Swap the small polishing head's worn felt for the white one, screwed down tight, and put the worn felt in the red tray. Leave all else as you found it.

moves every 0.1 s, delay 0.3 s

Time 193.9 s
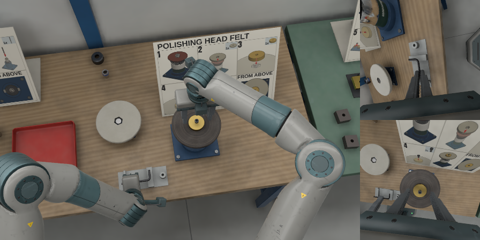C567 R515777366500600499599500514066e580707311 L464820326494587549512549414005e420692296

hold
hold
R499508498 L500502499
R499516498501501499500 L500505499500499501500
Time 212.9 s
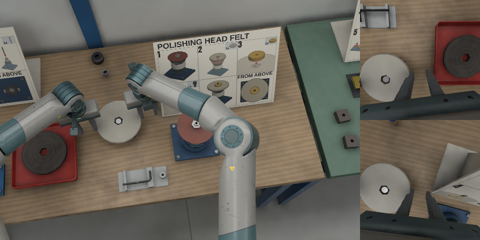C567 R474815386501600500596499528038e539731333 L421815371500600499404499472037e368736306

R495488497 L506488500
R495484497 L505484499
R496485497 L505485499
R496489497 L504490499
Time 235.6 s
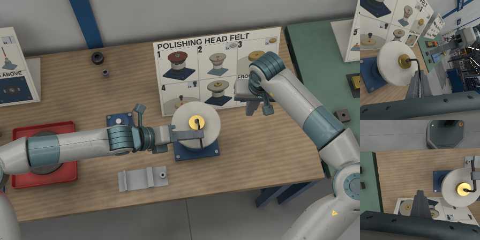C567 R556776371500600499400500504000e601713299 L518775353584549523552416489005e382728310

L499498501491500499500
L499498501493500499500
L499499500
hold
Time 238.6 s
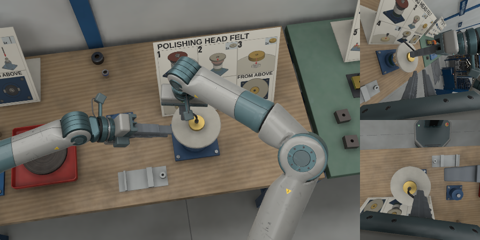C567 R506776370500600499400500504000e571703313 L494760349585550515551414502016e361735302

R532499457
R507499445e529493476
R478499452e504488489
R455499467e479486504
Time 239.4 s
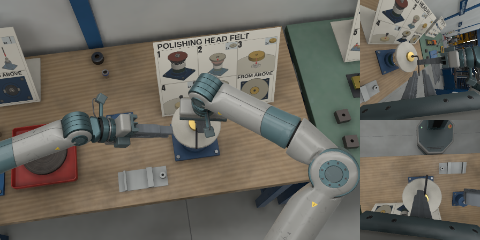C567 R516776356500600500400500504000e586703305 L494760349585550515551414501016e361735302

R523500545
R546500529e516512500
R554499501
R550499475
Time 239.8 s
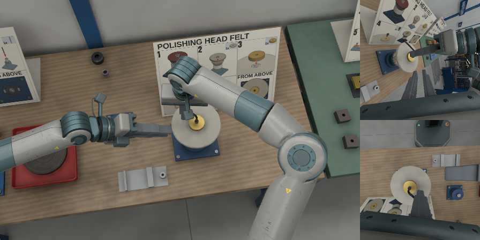C567 R506776370500600499400500504000e571704314 L494760349585550515551414502016e361735302

R528498455
R503499445
R475499453
R453499470e476487506
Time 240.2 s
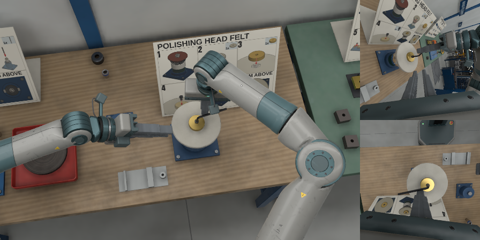C567 R523777370500600500400500504000e581707310 L494760349585550515551414501016e361735302

R446499498e458489519
R450500524e449497527
R472500543e458507527
R498500552
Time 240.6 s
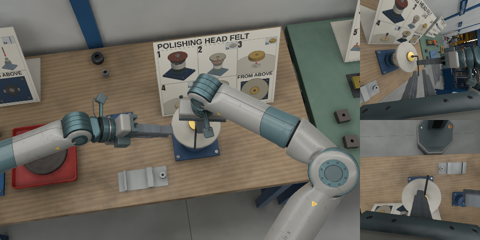C567 R515776356500600500400500504000e586704306 L494760349585550515551414501016e361735302

R526499543
R547499526
R553499499
R548499475
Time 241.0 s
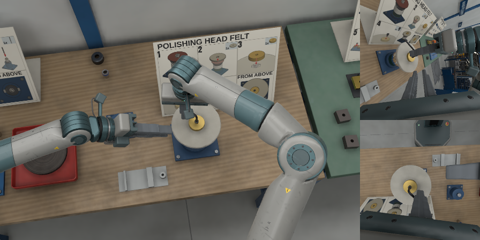C567 R507777371500600499400500504000e571704314 L494760349585550515551414501016e361735302

R532499462e539498475
R515499460
R504499470
hold
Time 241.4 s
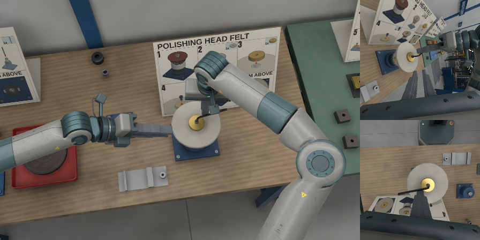C567 R523777370500600499400500504000e581708311 L494760349585550515551414501016e361735302

hold
hold
hold
R499499498
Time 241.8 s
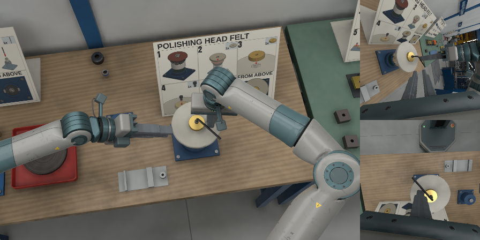C567 R526777361500600500400500504000e589706304 L494760349585550515551414501016e361735302

hold
hold
L499499498
hold
hold
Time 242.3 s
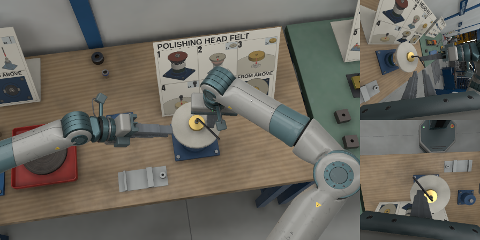C567 R526777361500600499400500504000e589706304 L494760349585550515551414501016e361735302

R489499489
R477499480
R460499481
R449499491
R450499514e454495524
R460499536e452501527
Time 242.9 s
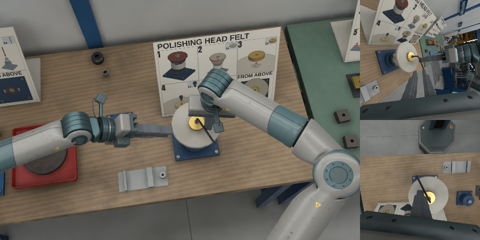C567 R523777359500600499400500504000e589705304 L494760349585550515551414501016e361735302

R486499550
R513500551
R539500534
R554500511
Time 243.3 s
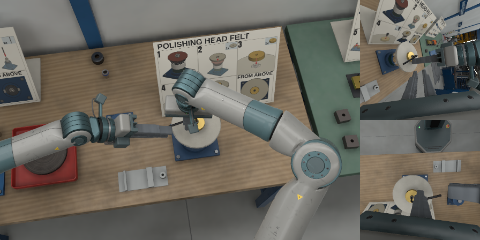C567 R507777361500600499400500504000e575703311 L494760349585550515551414501016e361735302

R551499482
R537499459e545498472
R508499447
R482499448
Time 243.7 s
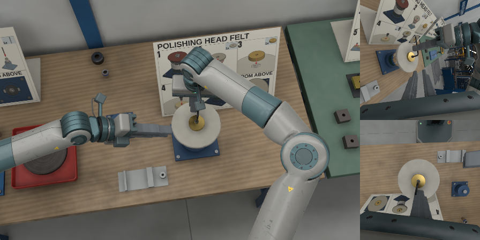C567 R516777375500600499400500504000e576707314 L494760349585550515551414502016e361735302

R457499467
R446499491
R450500520
R466500541e453504527
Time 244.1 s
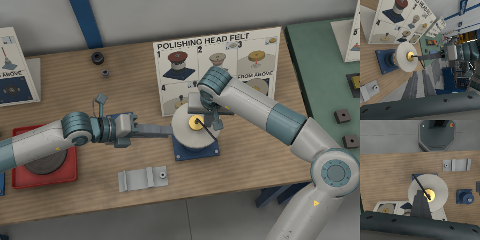C567 R522777360500600500400500504000e588705305 L495760349585550515551414501016e361735302

R495500550
R522499547
R545499527
R555499502
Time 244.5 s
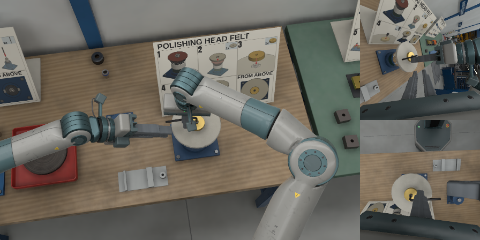C567 R506777363500600499400500504000e574704312 L494760349585550515551414502016e361735302

R548499473
R530499453e543497472
R501499444e525491478
R476500447e505488489
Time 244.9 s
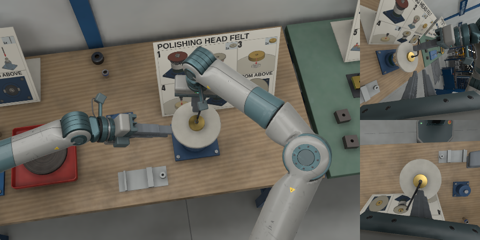C567 R517777374500600499400500504000e577708313 L494760349585550515551414501016e361735302

R453500463e480487505
R442501484e461489517
R441501510e448494526
R449501531
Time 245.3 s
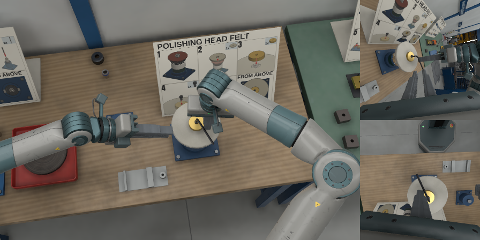C567 R522778358500600500400500504000e588705305 L495760349585550515551414501016e361735302

R468500549
R489500557
R515500556
R535500549
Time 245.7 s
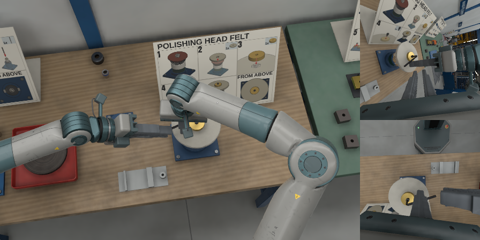C567 R503778358501600499400501504000e573702311 L494760349585550515551414502016e361735302

R553499533
R563499515e533509492
R563499493e545503481
R558499475
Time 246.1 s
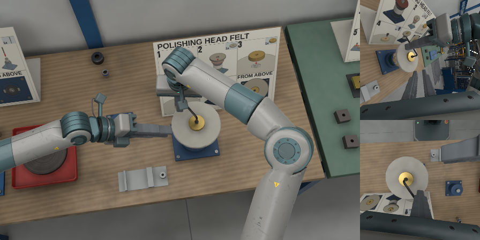C567 R504778377500600498400500504000e565708318 L494760349585550515551414501016e361735302

R544499463
R531499458
R519500459
R512500463
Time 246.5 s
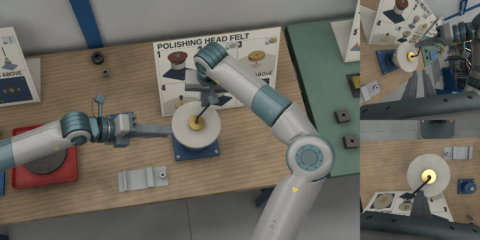C567 R524778378499600499400499504000e579709313 L494760349585550515551414501016e361735302

R507499473
hold
hold
R501499492
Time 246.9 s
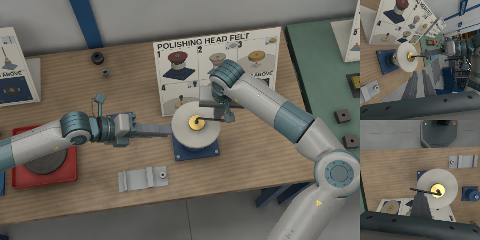C567 R532778366499600501400499504000e592709304 L494760349585550515551414502016e361735302

hold
hold
R501499491
R501499489
